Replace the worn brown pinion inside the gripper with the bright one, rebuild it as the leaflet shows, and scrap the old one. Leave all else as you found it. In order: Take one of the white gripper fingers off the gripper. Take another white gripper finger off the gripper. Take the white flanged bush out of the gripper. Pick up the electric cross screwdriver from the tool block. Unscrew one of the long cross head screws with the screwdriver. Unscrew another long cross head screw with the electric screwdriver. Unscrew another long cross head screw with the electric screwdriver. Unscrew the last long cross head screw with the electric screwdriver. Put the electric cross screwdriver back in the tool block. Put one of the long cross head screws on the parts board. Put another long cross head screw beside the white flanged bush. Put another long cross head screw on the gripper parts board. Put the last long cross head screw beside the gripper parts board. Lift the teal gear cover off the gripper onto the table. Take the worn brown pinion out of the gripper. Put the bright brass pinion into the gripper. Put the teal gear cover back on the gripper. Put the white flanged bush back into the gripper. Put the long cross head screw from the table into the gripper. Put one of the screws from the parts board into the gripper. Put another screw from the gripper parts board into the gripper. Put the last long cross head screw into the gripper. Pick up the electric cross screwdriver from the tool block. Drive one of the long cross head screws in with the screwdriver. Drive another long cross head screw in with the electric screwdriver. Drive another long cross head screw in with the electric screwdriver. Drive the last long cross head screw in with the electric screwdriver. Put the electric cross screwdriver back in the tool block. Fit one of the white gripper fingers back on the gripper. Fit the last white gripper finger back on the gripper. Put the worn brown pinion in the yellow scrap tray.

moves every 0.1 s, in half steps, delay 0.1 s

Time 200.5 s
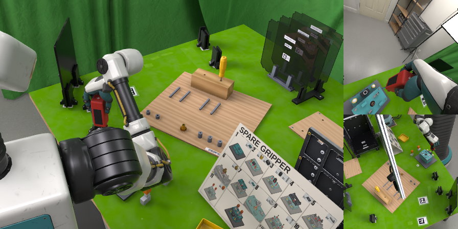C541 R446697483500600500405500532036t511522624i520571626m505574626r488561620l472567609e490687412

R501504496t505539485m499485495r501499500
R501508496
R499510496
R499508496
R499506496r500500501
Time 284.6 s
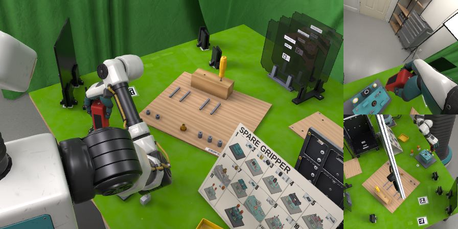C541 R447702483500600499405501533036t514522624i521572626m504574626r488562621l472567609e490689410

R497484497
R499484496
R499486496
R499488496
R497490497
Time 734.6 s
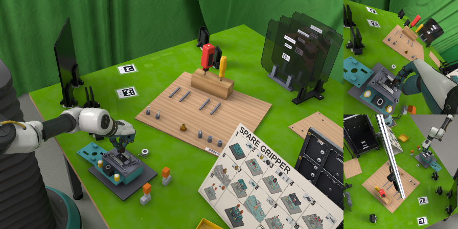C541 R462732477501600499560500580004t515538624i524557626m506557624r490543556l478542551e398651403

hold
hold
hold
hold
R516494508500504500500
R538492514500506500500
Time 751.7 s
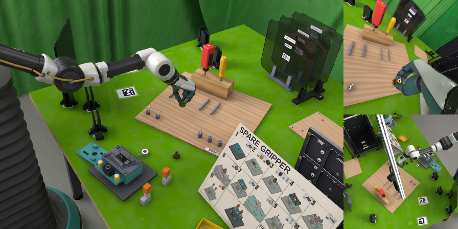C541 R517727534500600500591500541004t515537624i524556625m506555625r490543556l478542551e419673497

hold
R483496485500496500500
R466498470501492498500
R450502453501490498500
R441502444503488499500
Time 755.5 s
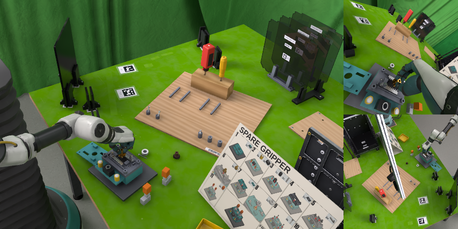C541 R462739478503600505571494570003t515538624i524556625m506555625r490543556l478542551e387667406

hold
hold
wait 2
R497498501
hold
hold
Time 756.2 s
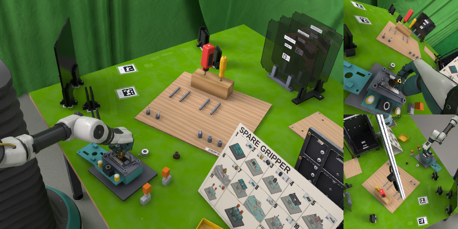C541 R461740478504600505571494570003t515538624i524556625m506555625r490543556l478542551e386669407

R498500504
R498502504
R499504502
R499504502
R499504502
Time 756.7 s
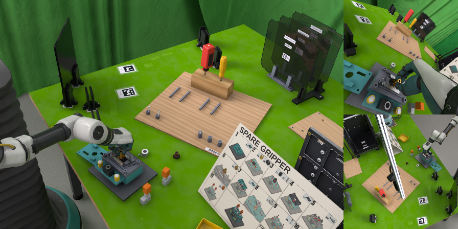C541 R461741478504600505571494570003t515538624i524556625m506555625r490543556l478542551e386670407

R499502502
R499502502
R498504504
hold
R499496502
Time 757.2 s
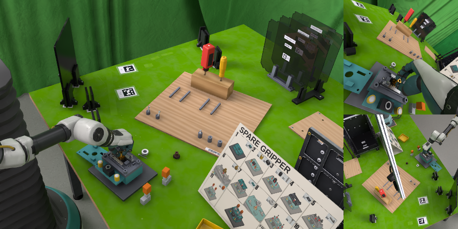C541 R461742478504600505571494570003t516538624i524556625m506556625r490543556l478542551e385672408

hold
hold
hold
hold
Rt501514495i497490496m500492496
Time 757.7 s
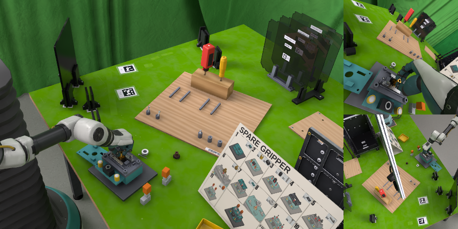C541 R461742478504600505571494570003t516538624i524556625m506556625r490543556l478542551e385672408

R499498502
R499498502503500499500
R497500501504500497500
R496500498504500497500
R498502499
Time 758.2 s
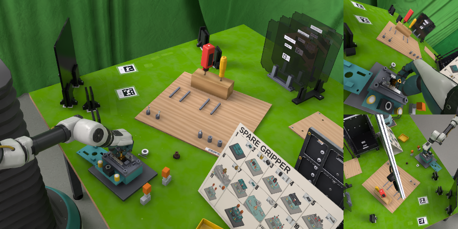C541 R461742478505600506571492570003t515538624i524556625m507556625r490543556l478542551e384671407

R497506501
R497508501
R499496502500500500500
R500496500
hold
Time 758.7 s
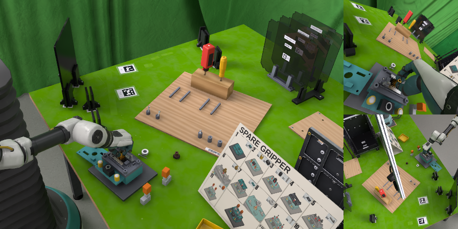C541 R461742478506600507571491570003t515538624i524556625m507556625r490543556l478542551e384671407

hold
hold
hold
R497498501
hold
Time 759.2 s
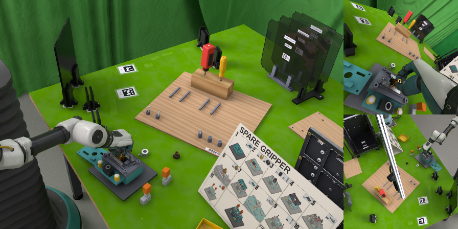C541 R461742478506600507571491570004t515538624i524556625m507556625r490543556l478542551e384671407

R500496500498496499500
R500496500
hold
R499498502
R496502503
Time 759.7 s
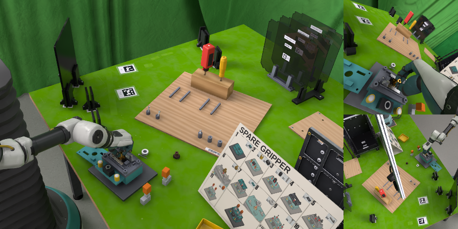C541 R461742477506600507570491571004t515538624i524556625m507556625r490543556l478542551e385670407

R498504504
R499504502
R499502502m499491495
R499504502
R499506502
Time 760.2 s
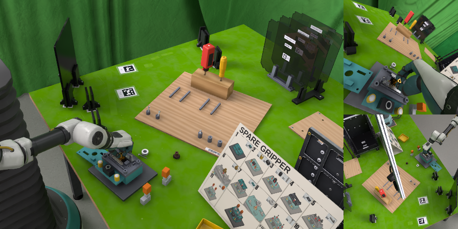C541 R461743477506600507570491571004t515538624i524556625m507556625r490543556l478542551e384672408

R499506502
R499504502
R500504500
R500502500
R500504500
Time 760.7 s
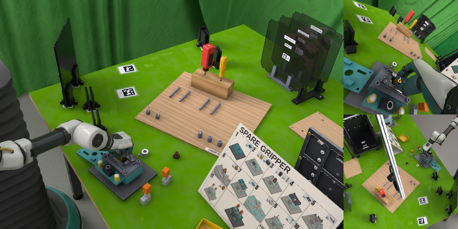C541 R461745477506600507570491571003t516537624i524556625m506555625r490543556l478542551e383674409

hold
R501498503
R499498502
R499498502
hold
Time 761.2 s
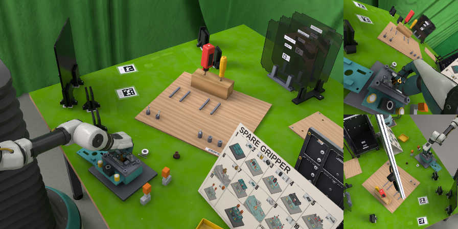C541 R461745477506600507570491571004t516537624i524556625m506555625r490543556l478542551e383674409

hold
hold
R497498501499506502500
R497498501500512500500
R497498501500516500500
R499498502500518500500
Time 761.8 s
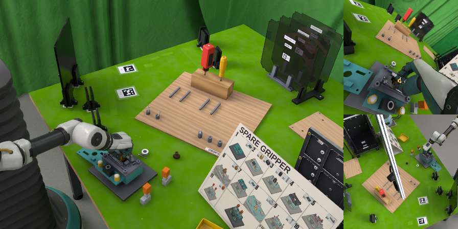C541 R461745477506600507573491567004t515537624i524556625m506555625r490543556l478542551e382675409

R499498502500518500500
R499500502500516500500
R499500502
hold
hold
